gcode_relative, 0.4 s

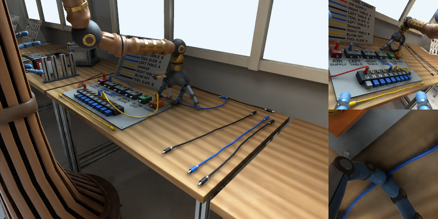R 594 -258 5, 0 0 -100, 99 12 0, 0, tips 0 -8 163, 133 0 168, 0 9 164, -132 0 168. L 123 297 244, 84 -55 2, -19 -26 95, 195, tips 0 110 179, 110 0 179, 0 -109 179, -109 0 179. Camera -220 -1006 505, 63 64 -44, 72 -70 0

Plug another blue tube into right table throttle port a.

T1 G91 G1 X0.3 Y-0.2 Z7.5 A0.0 B0.0 C0.0 S0.5
T1 M100 (index) -1.8 0.0 0.2
T1 M100 (middle) 0.0 -1.1 -0.7
T1 M100 (ring) 1.4 0.0 0.8
